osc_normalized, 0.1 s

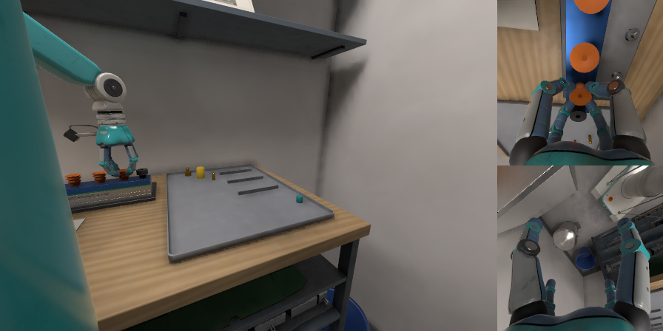R 447 -182 1043, 0 0 -100, 0 100 0, 126, tips 0 -73 123, 72 0 123, 0 72 123, -72 0 123. L 191 678 968, 3 0 -100, -55 83 -2, 23, tips 0 19 121, 18 0 121, 0 -18 121, -18 0 122. Base. Head 50 15. Camera 136 70 1118, 62 74 -26, 77 -64 0

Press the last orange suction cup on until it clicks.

[0.000, 0.000, 0.000, 0.000, 0.000, 0.000, -1.00, 0.000, 0.000, 0.000, 0.000, 0.000, 0.000, 0.000, 0.000, 0.000, 0.000, 0.000, 0.000, 0.004, 0.004, 0.008, 0.000, 0.000, 0.000, 0.86, 0.000, 0.000, 0.000, 0.000, 0.000, 0.000, 0.000, 0.000, 0.000, 0.000, 0.000, 0.000, 0.000, 0.000, 0.000, 0.000, 0.000]
